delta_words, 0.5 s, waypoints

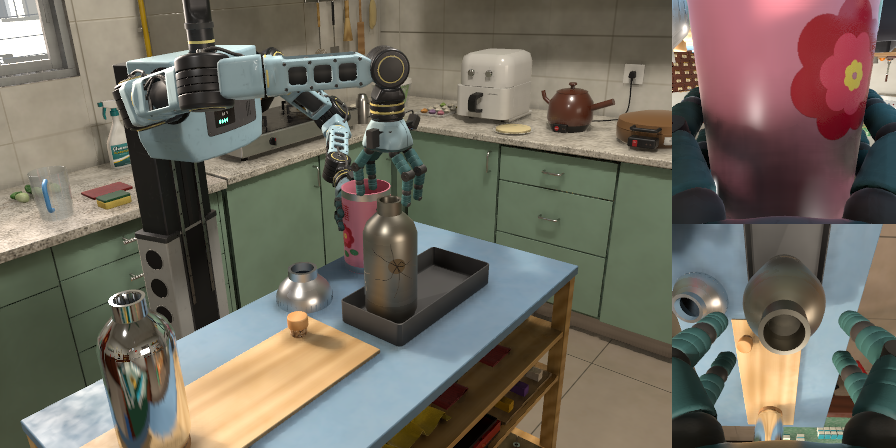R 78 356 1022, 0 100 0, 76 0 -65, 83, tips 19 -50 131, 19 49 131, -19 50 131, -19 -50 131. L 45 505 1281, 30 26 -92, 95 0 31, 106, tips 19 61 131, 19 -62 131, -19 -64 130, -19 63 131. Base. Camera 627, -2 38 93, 100 5 0

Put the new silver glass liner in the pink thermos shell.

R left 141 up 25 near 127 cw 31 open 1t500499500i500502500m500501500r500499500 L near 1 tipaway 0 close 15t500468503i501539503m500546503r501463503 B500500500
